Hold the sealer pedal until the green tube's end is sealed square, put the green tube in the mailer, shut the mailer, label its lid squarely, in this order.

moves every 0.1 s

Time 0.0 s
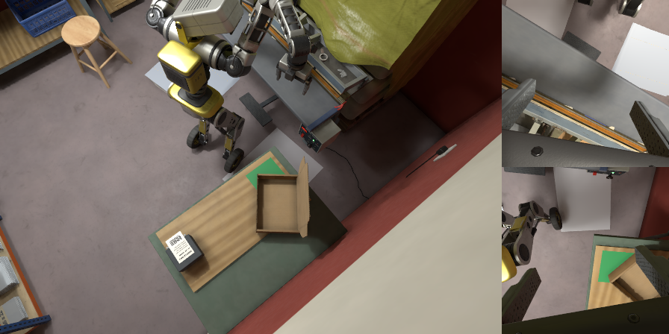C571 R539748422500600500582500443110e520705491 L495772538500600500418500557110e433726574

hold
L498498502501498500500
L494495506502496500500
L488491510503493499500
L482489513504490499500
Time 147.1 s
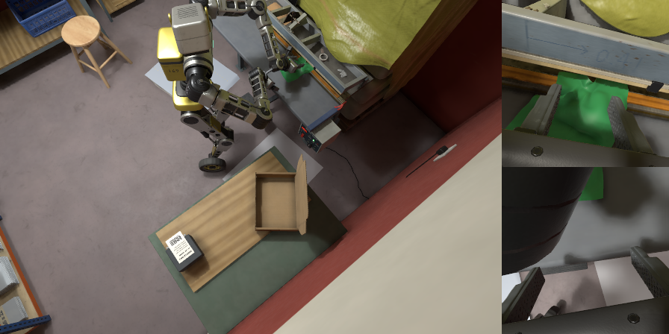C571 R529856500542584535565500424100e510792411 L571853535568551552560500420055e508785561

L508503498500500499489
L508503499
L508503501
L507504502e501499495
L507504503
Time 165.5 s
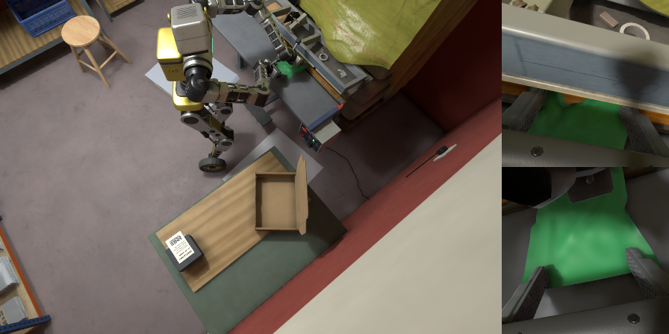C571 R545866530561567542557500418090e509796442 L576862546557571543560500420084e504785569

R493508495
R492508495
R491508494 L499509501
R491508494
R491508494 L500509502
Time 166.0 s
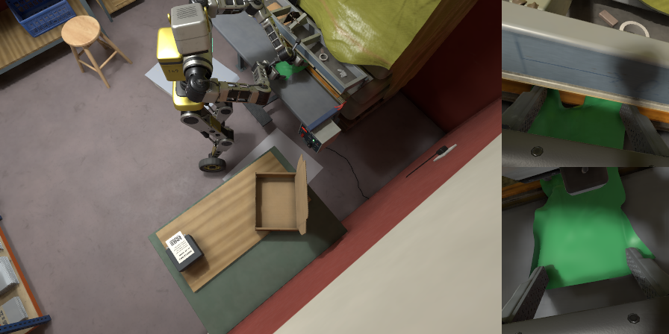C571 R543866528561567542556500417090e511793442 L576862546556571542560500420084e504785569

R491508495
R491508495
R492508495
R494508496
hold
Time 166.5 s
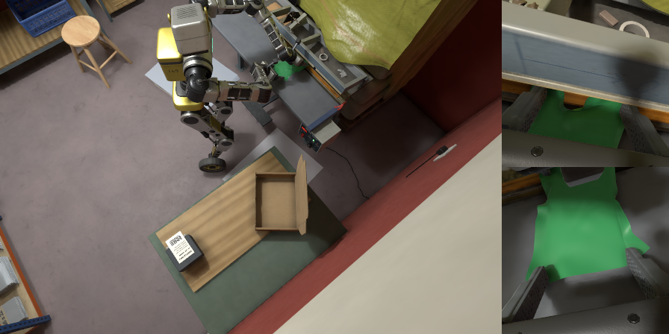C571 R541866526561567542556500417090e512790443 L576862546556571542560500420084e504785569

hold
R497506499e502488510
R498504499
R499501499
R500497498
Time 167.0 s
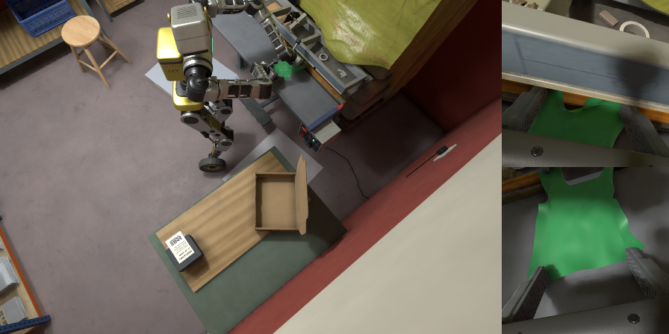C571 R540866526560568541556501417090e513787445 L576862546556571542560500420084e504785569

R502492497
R501489496499500501505
R498491494
R496493492498499502500
R494495491498499503500
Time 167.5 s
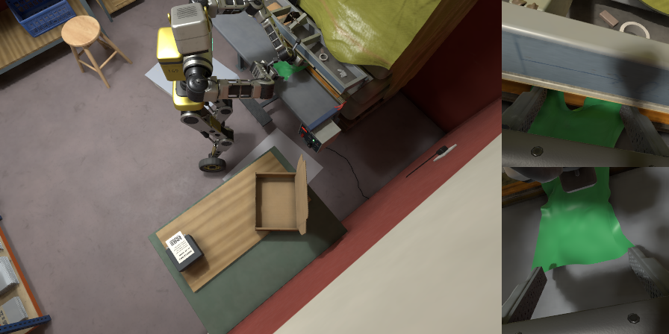C571 R539862524559570541557500418095e515782442 L576862546556571543560500420084e504785569

R494496491498499503503
R493497492498499503500
R494497491498499503503
R494497492498499503500
R494497491498499503500
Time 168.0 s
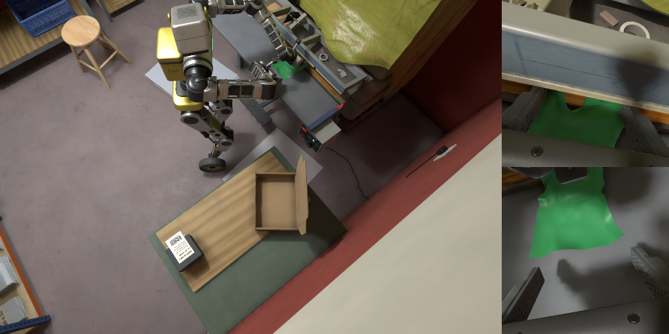C571 R536859519554574539558500419101e517777438 L576862546556571543560500420084e504785569

R494498491498499503500
R493498490498499503506
R493497491498499503500
R493497491497499503500
R494498492
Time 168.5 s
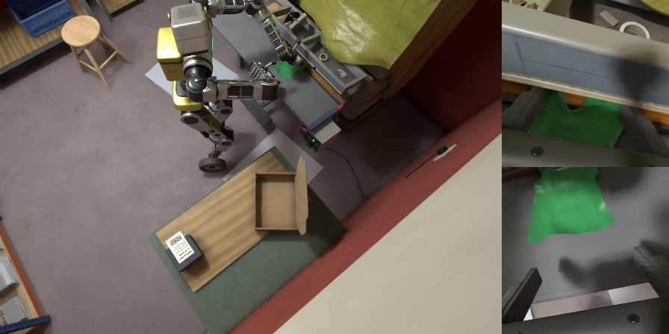C571 R531857513549579537560500420107e518773434 L576862546556571543560500420084e504785569

R495498492498500502500
R497498494
R499499496
R500500498500500501500
hold
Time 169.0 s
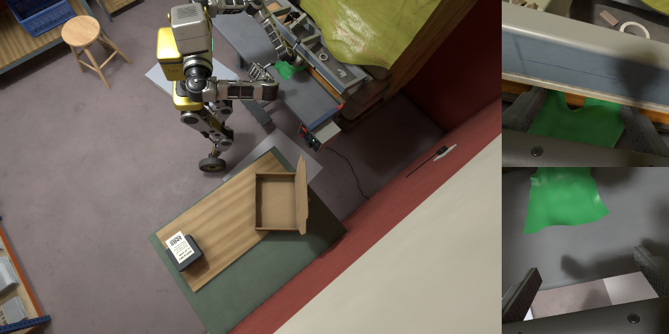C571 R529855510548580536560500420107e518771432 L576862546556571543560500420084e504785569

hold
hold
L498507501
L497505500
L495501499
L493498497
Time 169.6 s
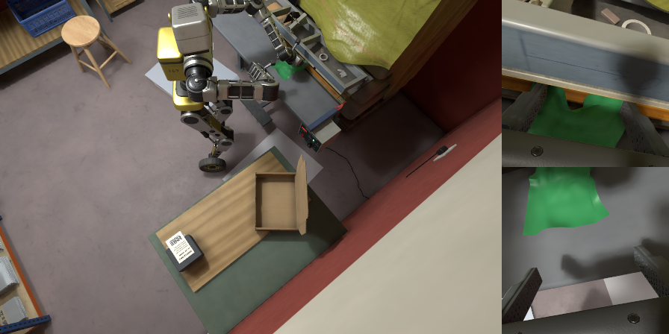C571 R529856510547580536560500420107e518771432 L575862546555572542560500420084e504785569

L493493496
L492491495
L492491494
L492492493500500500505
L492493492501500499500
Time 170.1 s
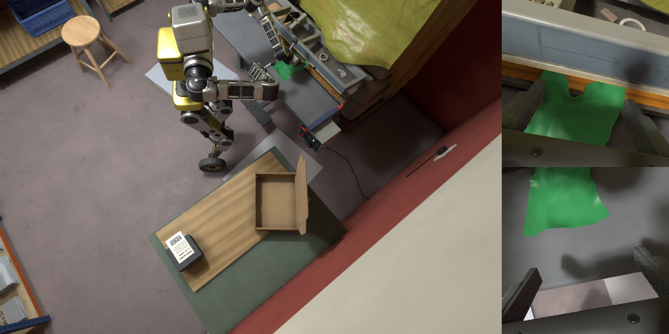C571 R529855510547580536560500420107e518771432 L570857543556572542560500420089e504783571

L491493492503500497507
L491493493504500495500
L491492494504500494506
L491493494504500495500
L492493494504500495505
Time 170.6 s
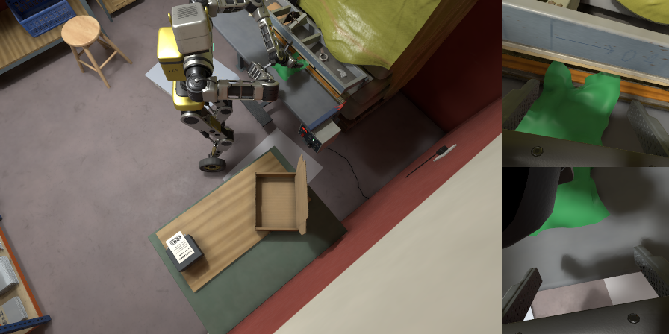C571 R529855510547580536560500420107e518771432 L566853539562563547560500420107e504783571

L493493494504500495500
L494493496503500495500
L496496497502500497500
L498499499
L499500500501500500500
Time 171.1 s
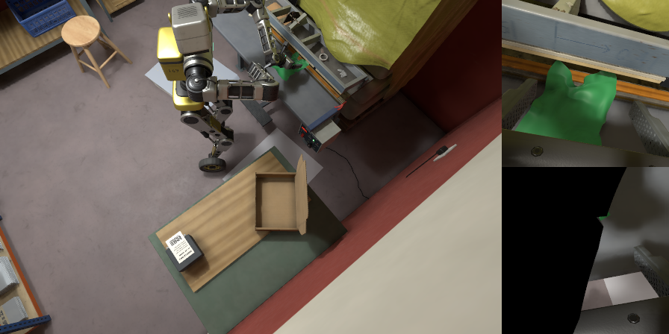C571 R529855510547580536560500420107e518771432 L563851537565558549560500420107e505783569

hold
hold
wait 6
R503499496 L498499504
R507498490500500499500 L495498509500500501500
R510498485 L492498514
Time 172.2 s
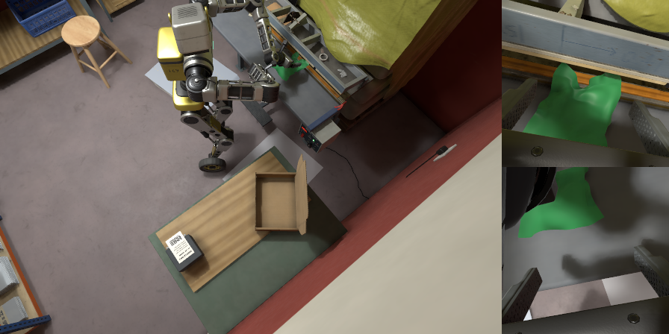C571 R531855507548580536560500420107e518770430 L562850540565558549560500420107e504783571

R513498483501499498500 L489498518500500501497
R517497484 L488498521500500502500e493491519
R520496486501500498500 L487498522
R522494488502500498500e498500482 L487498521500500502500
R523493489502500498494e497503480 L487498521501499502496
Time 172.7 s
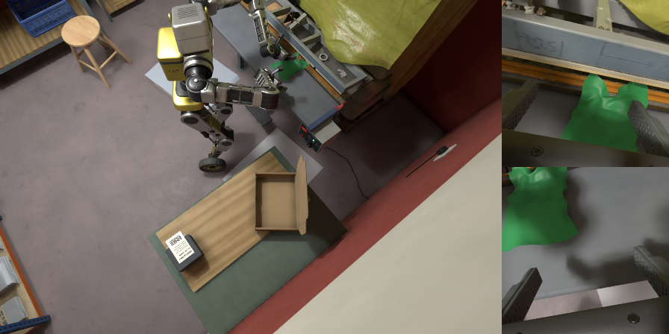C571 R540853500550578538561500421107e518768421 L556849550563560549560502420104e500779581

R523495491502500497500 L487498519501499502500
R522496494502500497497 L488499517500500502500
R519496496 L490498515
R515496497501500499500 L493499511500500501500
R508498498 L497500506
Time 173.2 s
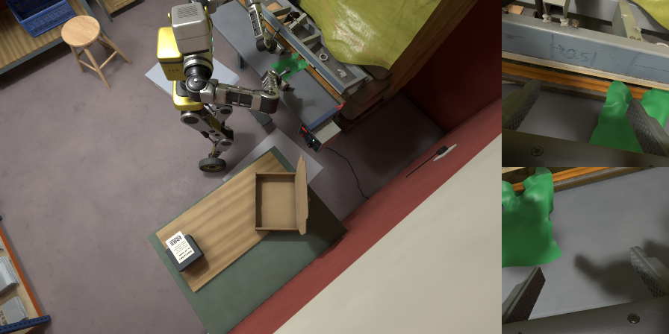C571 R551850497553575540561500421100e517768416 L550848559561562549560504420100e494776589

L499500502
hold
hold
hold
R500500500
hold
R499499500
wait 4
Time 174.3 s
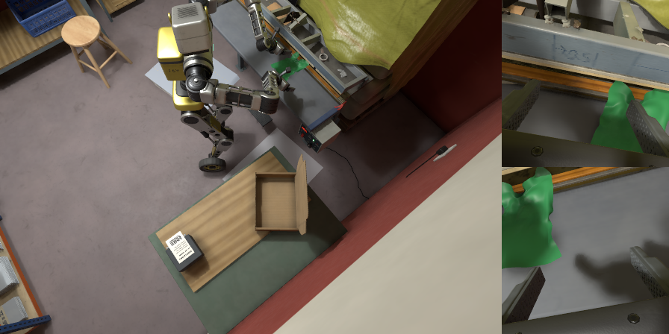C571 R551850497553575540561500421100e517768416 L550848559561562550560504420100e494776589

Re500501500 Le500501501
L500499500
Re500502499 Le499503502
R500499500e500502499 Le499505503
hold
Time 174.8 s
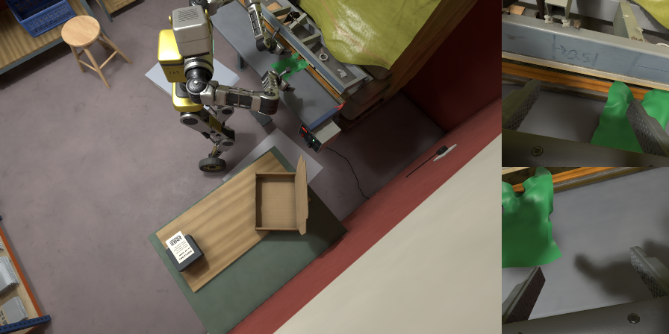C571 R551850497553575540561500421100e517769415 L550848559561562549560504420100e494777590

Re500502499 Le498506503
Re500503498 Le498508504
R500500500e499504498 Le498509504
Re499503498 Le498508504
Re499503498 Le497509504
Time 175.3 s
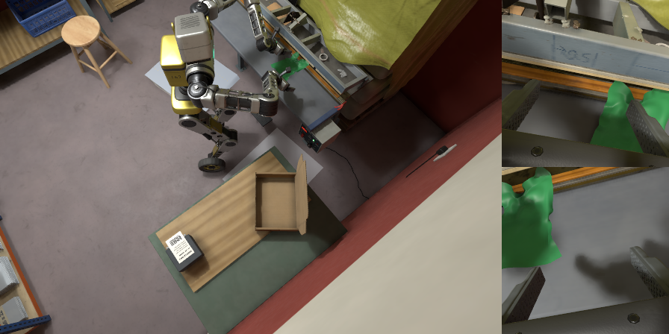C571 R551850497553575540561500421100e517770414 L550848559561562549560504420100e493781592

Re499503499 Le498509503
Re498503499 Le498509503
Re497504498 Le497511504
Re497504498 Le497512504
Re497504498 Le497511503
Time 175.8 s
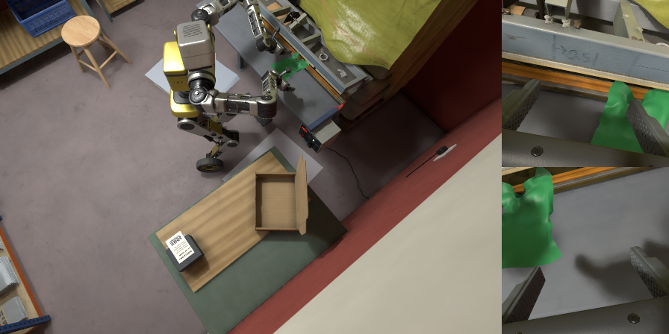C571 R551850497553575540561500421100e516772413 L550848559561562550560504420100e491787594

Re497504499 Le498510503
Re496504499 Le498510502
Re495504499 Le497511502
Re495505498 Le497512503
Re495505498 Le497511502
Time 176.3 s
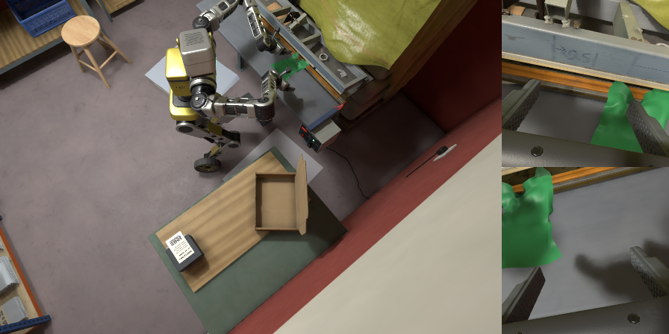C571 R551850497553575540561500421100e513774412 L550848559561562549560504420100e490793595

Re495505499 Le497511502
Re495506499 Le497511502
Re494506499 Le498511501
R500501500e494506499 Le498511501
Re494507499 Le498511501
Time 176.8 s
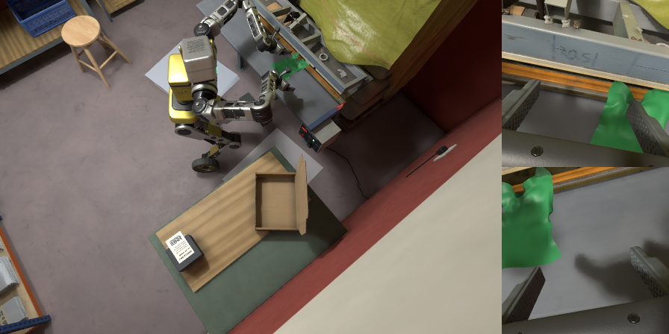C571 R551850497553575540561500421100e510777411 L550848559561562550560504420100e488798596

Re494506498 Le498510501
Re495505499 Le498508500
L500501500
Re498503500 Le500504500
R500501500
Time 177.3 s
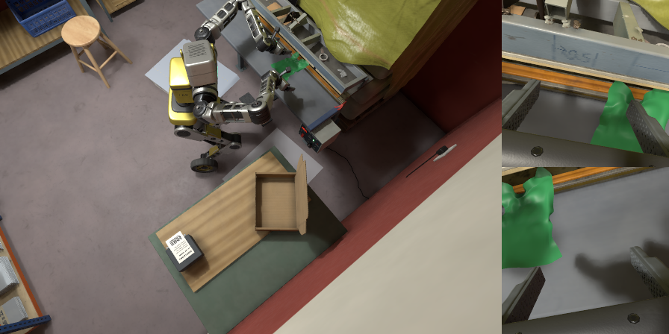C571 R551850497553575540561500421100e508779410 L550848559561562550560504420100e487802597

hold
hold
hold
hold
R504501503501500498500 L501501501
R508501506502500497500 L501502501501500499500
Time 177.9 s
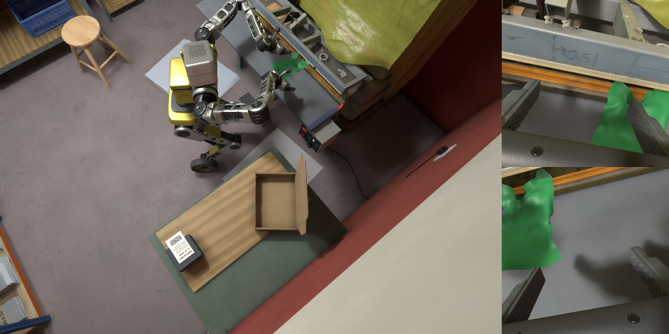C571 R552850497554574541561500421100e508780410 L550848559561561550560504420100e487802597

R512501510502500496500 L502503502
R517500513503500495500 L503504502501500499500
R520500516503500493500 L503504502501500499500
R522500517504500493500 L503503502501500498500
R523499517504500493500 L503502502501500498500
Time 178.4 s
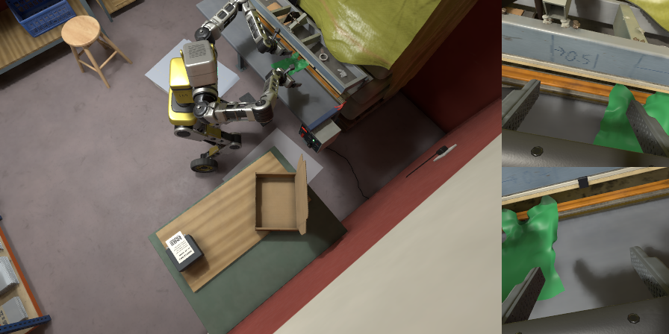C571 R562850505562565545561498420100e512785415 L551850560563559551561504421100e487803597

R523498516504500493500 L503504502501500499500
R522500517504500493500 L504504502501500499500
R522502516503500494500 L504505502501500498500
R521503516503500495500 L503505503502500498500
R520502516502500496500 L502504503
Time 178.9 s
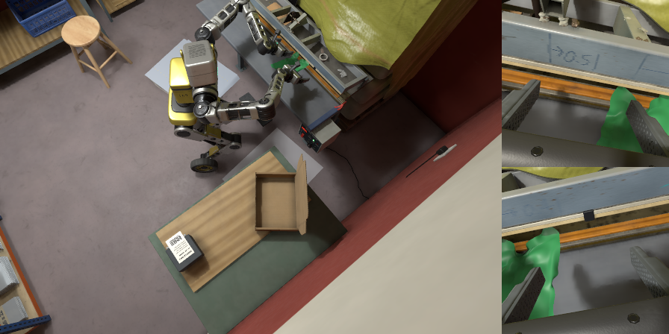C571 R574851514568555548560496420100e516793423 L553852562564556553561505421100e488805596

R521503516502500497500 L502503503501500498500
R521504516 L503503503501500498500
R518505514 L503503503501500499500
R514505511 L502503502501500499500
R510504508 L501502501
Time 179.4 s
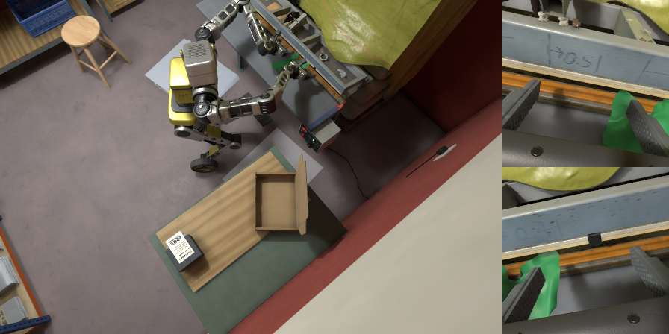C571 R583853521569553549560496420100e517798432 L554854563566553553561504421100e488806596

R507503506 L501501501
L501500500
R501500501
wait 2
R500500500
R501501500 L501501500
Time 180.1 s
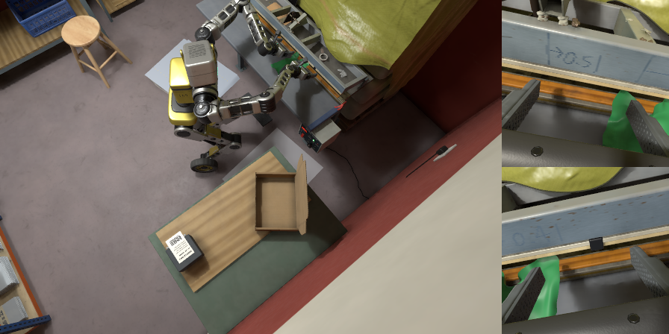C571 R585854523569553549560496420100e517799435 L555854563566553553561504421100e488806596

R502501501 L501502501
R502502502 L502502502
R503502503 L503502503
R504503503 L504502503
R504504504 L504503503
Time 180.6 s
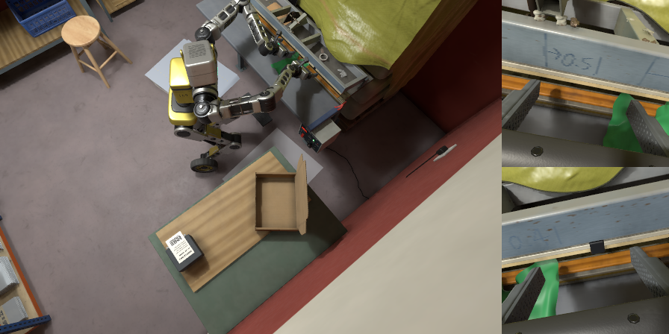C571 R586854524569553549560496420100e517800437 L556855564566553553561504421100e488807597

R504504503 L504503503
R504504503 L504503502500501500500
R504504503 L503503502
R504503503 L503503503
R500500500 L500500500
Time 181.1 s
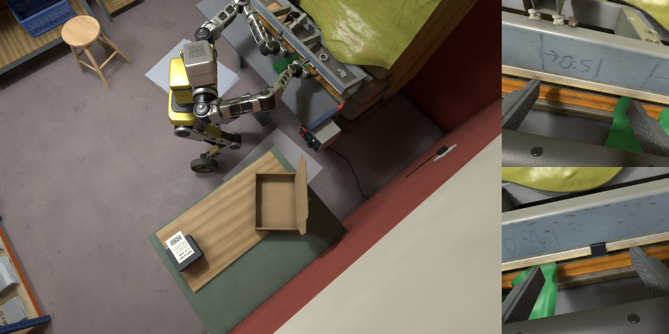C571 R588856525569553549560495420100e517802439 L558856565566553553560504420100e488807597

hold
hold
hold
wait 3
R500501500 L500501500500500499500
R501503500501500500500 L500503501
